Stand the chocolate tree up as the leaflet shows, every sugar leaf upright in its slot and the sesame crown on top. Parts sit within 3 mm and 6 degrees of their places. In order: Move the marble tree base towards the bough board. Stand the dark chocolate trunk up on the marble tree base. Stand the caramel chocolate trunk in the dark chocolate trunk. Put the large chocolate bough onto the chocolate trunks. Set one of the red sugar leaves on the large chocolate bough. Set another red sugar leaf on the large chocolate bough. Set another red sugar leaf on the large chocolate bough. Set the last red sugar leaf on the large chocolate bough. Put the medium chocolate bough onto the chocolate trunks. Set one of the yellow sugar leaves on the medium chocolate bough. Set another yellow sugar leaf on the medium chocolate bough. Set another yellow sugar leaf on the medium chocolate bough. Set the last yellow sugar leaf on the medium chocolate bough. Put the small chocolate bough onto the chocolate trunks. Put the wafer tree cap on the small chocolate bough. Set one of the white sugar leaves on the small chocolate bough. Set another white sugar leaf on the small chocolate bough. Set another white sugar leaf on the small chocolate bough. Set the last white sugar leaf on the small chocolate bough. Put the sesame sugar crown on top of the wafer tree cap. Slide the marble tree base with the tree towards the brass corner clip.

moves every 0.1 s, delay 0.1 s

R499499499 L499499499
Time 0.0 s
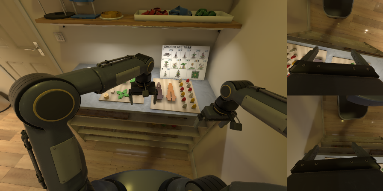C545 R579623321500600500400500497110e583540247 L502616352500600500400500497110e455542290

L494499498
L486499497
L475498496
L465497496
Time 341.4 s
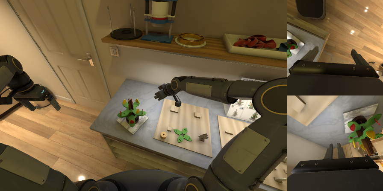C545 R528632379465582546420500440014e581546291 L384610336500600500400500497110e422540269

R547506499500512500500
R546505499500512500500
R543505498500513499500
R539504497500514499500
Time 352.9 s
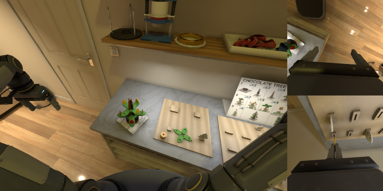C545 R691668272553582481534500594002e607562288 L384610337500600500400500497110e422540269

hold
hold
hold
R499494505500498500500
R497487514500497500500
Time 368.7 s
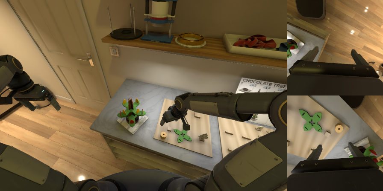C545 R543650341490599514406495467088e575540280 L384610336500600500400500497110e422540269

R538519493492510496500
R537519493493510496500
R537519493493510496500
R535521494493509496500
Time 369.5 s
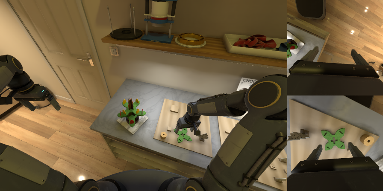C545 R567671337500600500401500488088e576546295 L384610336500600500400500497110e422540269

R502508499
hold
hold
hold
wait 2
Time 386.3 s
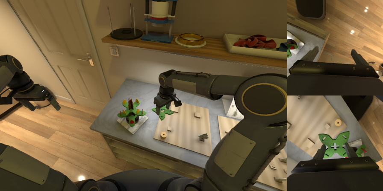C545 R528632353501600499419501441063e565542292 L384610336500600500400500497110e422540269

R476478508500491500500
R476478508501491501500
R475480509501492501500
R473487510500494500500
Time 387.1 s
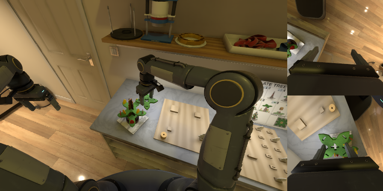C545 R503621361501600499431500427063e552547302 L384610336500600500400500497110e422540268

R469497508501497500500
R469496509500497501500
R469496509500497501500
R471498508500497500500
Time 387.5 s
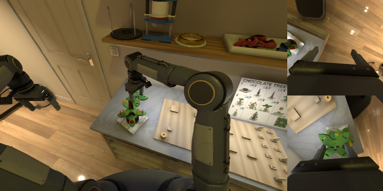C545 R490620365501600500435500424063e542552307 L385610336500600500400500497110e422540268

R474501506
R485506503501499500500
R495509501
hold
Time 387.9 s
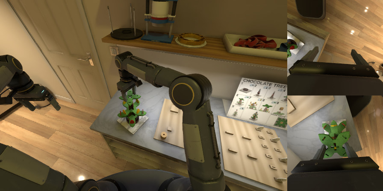C545 R482622367502600500436501423063e536555310 L385610336500600500400500497110e423540268

R502502499
hold
hold
hold
hold
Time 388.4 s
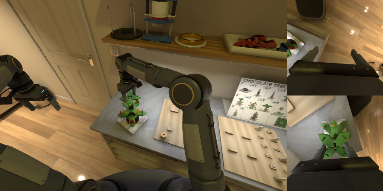C545 R482623367501600500436501423063e536555310 L385610336500600500400500497110e422540268

R502498499
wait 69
R501500499
R501501499
R501502499500499500500
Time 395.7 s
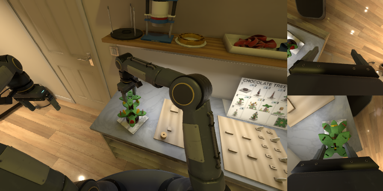C545 R482623367501600500436501423063e536555310 L385610336500600500400500497110e422540268

R501502500
R501502500
R501502499
R501501499
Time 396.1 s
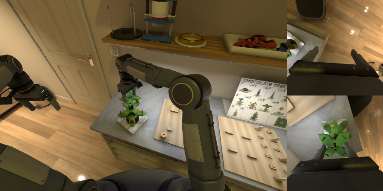C545 R482624368501600500437501422063e536556311 L385610336500600500400500497110e422540268

R501500499
hold
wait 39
R501500499
hold
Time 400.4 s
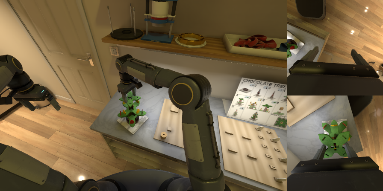C545 R482625368501600500437501422063e535556311 L385610336500600500400500497110e422540268

R500500498
R500500498
R501501498
R501501499
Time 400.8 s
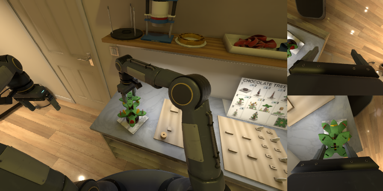C545 R482625367501600500437501422063e535556311 L385610336500600500400500497110e422540268

R501501499
R501501499
R501502499
R501502499
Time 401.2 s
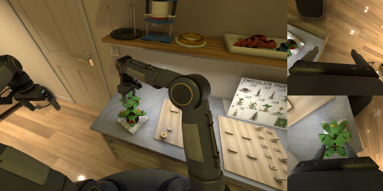C545 R482626367501600500437501422063e535556311 L385610336500600500400500497110e422540268

R501502499
R501502499
R501503499
R501504499
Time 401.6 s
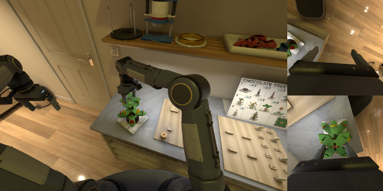C545 R482627367501600500437501422063e535556311 L385610336500600500400500497110e422540268

R502504499
R502503499
R501503499
R501503499
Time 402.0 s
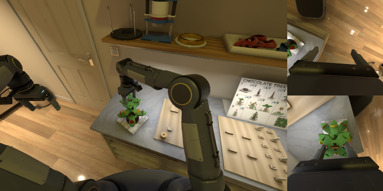C545 R482629367501600500437501422063e535557312 L385610336500600500400500497110e422540268

R501504499
R501503499
R501503499
R501502499
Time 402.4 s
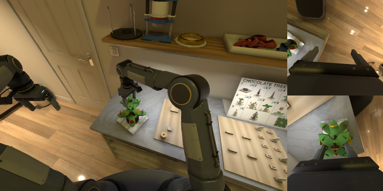C545 R482631367501600500437501422063e535557312 L385610336500600500400500497110e422540268

R501502499
R501501499
R501501499
hold
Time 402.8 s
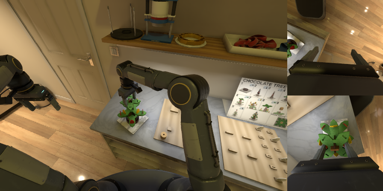C545 R482632367501600500437501422063e535557312 L385610336500600500400500497110e422540268

R501500499
R502500499
hold
R501500499
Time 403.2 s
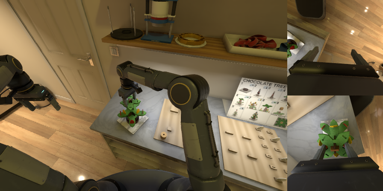C545 R482633367501600500437501422063e535557312 L385610336500600500400500497110e422540268

R501500499
R501501499
hold
R501502499
R501499499
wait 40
R501499499500500500513
hold
hold
hold
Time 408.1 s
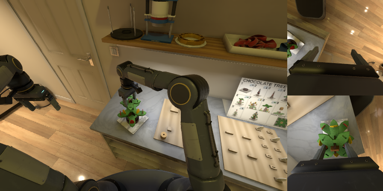C545 R482633367502600500437501422071e535557312 L385610336500600500400500497110e422540268

hold
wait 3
R501495498
R501489498
R501482498
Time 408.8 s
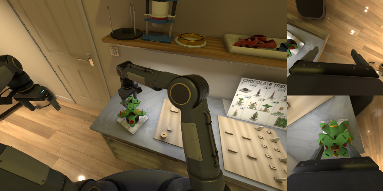C545 R482631367501600500437501422076e535557312 L385610336500600500400500497110e422540268

R503478498
R507480496
R512486493
R518492489
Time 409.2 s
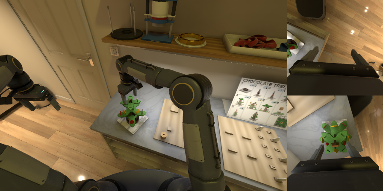C545 R483624367501600500437501423076e536555310 L385610336500600500400500497110e422540268

R521495487
R523497487
R522497487
R518498490
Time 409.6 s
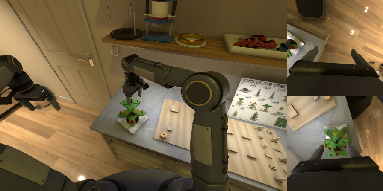C545 R492622362501600500437501422076e545549304 L385610336500600500400500497110e422540268

R512499493
hold
hold
R501499499
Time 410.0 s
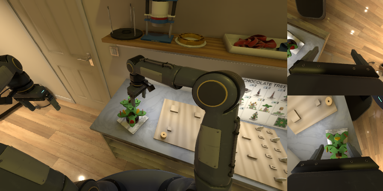C545 R496622360501600500437501422076e548547303 L384610336500600500400500497110e422540268

hold
R502500498
R506503496500502501500
R512507493500504501500
R519512487500507500500
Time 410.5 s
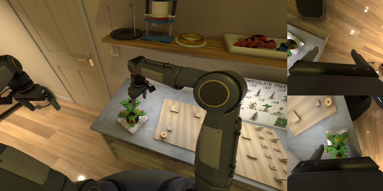C545 R498623358501600500435501424076e550547302 L385610336500600500400500497110e422540268

R525516483500509500497
R528518481500510500500
R529519481500511500500
R528520481500511500497
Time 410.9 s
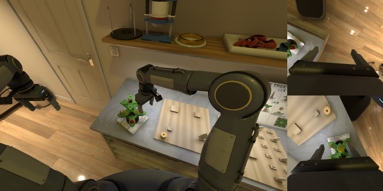C545 R507630352501600500426501433073e555544297 L385610336500600500400500497110e422540269

R527520482500510501500
R527520482500510500497
R526519481499511500500
R525521482500510500497
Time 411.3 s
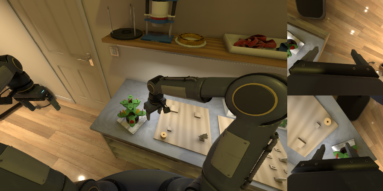C545 R518639345501600500416500445067e561542292 L384610336500600500400500497110e422540269

R524523485500508500500
R522525487500508500500
R521527487500508500500
R520527488500507500500
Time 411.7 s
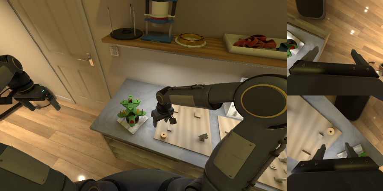C545 R528649339500600500410500457064e564541290 L384610336500600500400500497110e422540269

R520529488500507500500
R515532491500505500503
R508534495
R504526498
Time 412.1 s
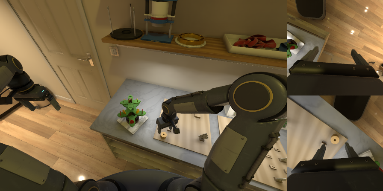C545 R535664335500600499407500464064e563544296 L384610336500600500400500497110e422540269

R503516498
R502507498500500501497
hold
hold
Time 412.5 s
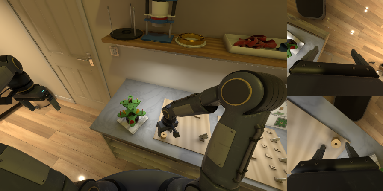C545 R536669334500600499407499465067e562546299 L384610336500600500400500497110e422540269

hold
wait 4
R500500500501500500503
hold
R500500499
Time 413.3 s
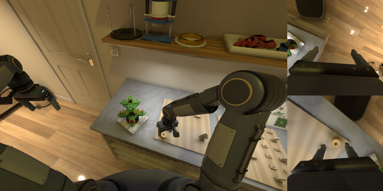C545 R536669335500600500407500464065e562545299 L384610336500600500400500497110e422540269

R500500498500500500497
hold
hold
hold
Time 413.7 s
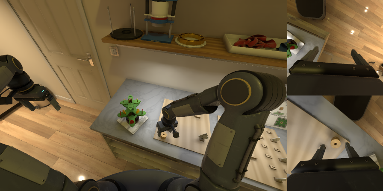C545 R535669335500600500407500464067e562545299 L384610336500600500400500497110e422540269

hold
hold
hold
hold
R501500499500500500497
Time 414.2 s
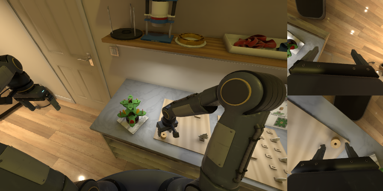C545 R535669335500600500407500464064e562545299 L384610336500600500400500497110e422540269

R500502499
R499504499500500499497
R499505499
R499505499500499500497
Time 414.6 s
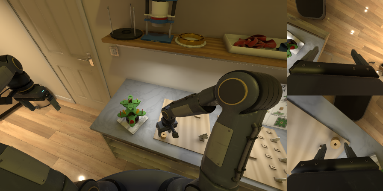C545 R535671335501600500407501464058e561546300 L384610336500600500400500497110e422540269

R500506499
R500506499500500500500
R501505499
R500505499
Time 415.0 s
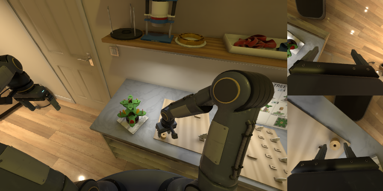C545 R535673335501600499407500464055e559547302 L384610336500600500400500497110e422540269

R500505499
R500505499500500500503
R500505499
R500505499
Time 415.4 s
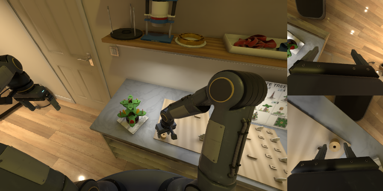C545 R535676334501600499407500464056e558549304 L384610336500600500400500497110e422540269

R501504500
R501503500500500500497
hold
hold
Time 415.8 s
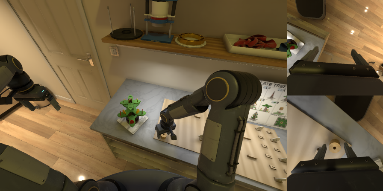C545 R535677335501600499407500464055e557549306 L384610336500600500400500497110e422540268

R500500499
hold
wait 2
R502500499501500500497
R503501498
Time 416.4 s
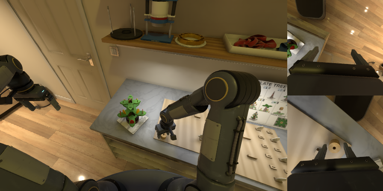C545 R534677335501600499407500464055e557549306 L384610336500600500400500497110e422540269

R502500498500500500500
hold
R501499500500500500497
hold
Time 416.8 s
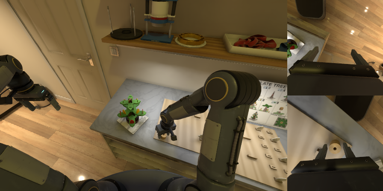C545 R535677334501600499407501464049e557549306 L384610336500600500400500497110e422540269

R501500499500500500497
hold
hold
hold
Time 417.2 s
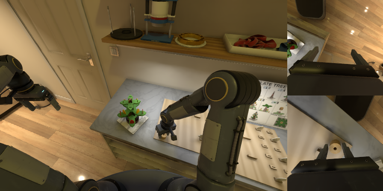C545 R535677334501600499407501464046e557549306 L384610336500600500400500497110e422540269

R501499499500500500497
hold
R500500499500500500497
R500500499
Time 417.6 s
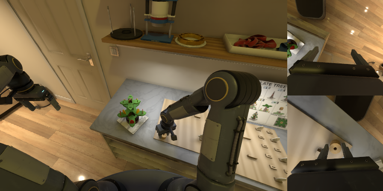C545 R535677334501600499407501464040e557549306 L384610336500600500400500497110e422540269

R500499499500500501497
R501499499
R501500499500500500497
hold
